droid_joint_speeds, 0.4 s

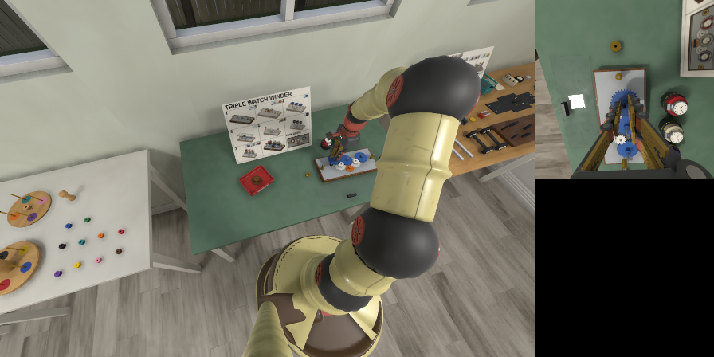R joints 20 14 35 92 0 39 61, 547 -189 101, 0 0 -100, 99 14 0, 13. Torso joints 254. Base. Camera 42 183 887, 47 -4 -88, -9 -100 0

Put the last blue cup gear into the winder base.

[0.00, 0.01, 0.00, 0.00, 0.00, -0.01, 0.00, 0.93, 0.000, 0.000, 0.000, 0.000]
